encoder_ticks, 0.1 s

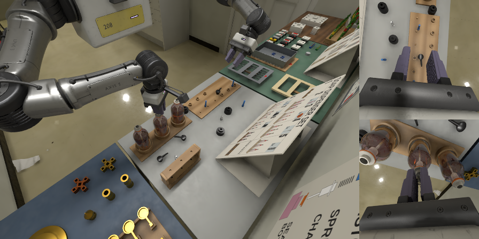R joints 78 36 -91 116 78 -87 50, 437 -117 171, 0 0 -100, 50 -87 0, 9. L joints 58 65 -67 105 117 -65 113, 470 270 206, -5 -70 -71, -100 7 0, 32. Torso joints 379. Base. Camera 789 -329 608, -47 41 -78, 69 73 -3
2936,2462,1009,3372,2930,1059,2622,9,2708,2793,1289,3241,3376,1306,3333,32,379,0,0,2048

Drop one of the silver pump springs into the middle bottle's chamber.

2929,2462,1005,3369,2923,1064,2621,7,2708,2793,1289,3240,3376,1306,3333,32,379,0,0,2048
